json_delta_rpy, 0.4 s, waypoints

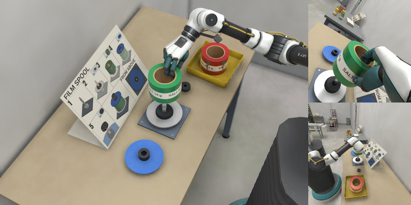R 511 -332 236, 21 28 -94, 54 76 35, 19, tips 15 29 124, 26 62 125, 6 63 125, -10 43 56, -22 42 51. Base. Camera 424 576 1251, 11 -60 -80, -99 -14 -3

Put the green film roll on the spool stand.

{"arm": {"position": {"x": 0.0, "y": 0.4, "z": 1.9}, "rotation": {"roll": 0.6, "pitch": -0.2, "yaw": 0.1}, "grip": 0.01, "thumb": {"thumb_x": 8.5, "thumb_y": 41.2, "thumb_z": -21.1}, "index": {"index_x": -5.2, "index_y": -21.9, "index_z": -9.0}, "middle": {"middle_x": -0.7, "middle_y": -20.8, "middle_z": -10.8}, "ring": {"ring_x": -0.1, "ring_y": 0.2, "ring_z": 0.0}, "little": {"little_x": 0.3, "little_y": 0.0, "little_z": -0.1}}, "base": {"forward": -0.3, "left": 0.0, "turn_left": 0.0}}
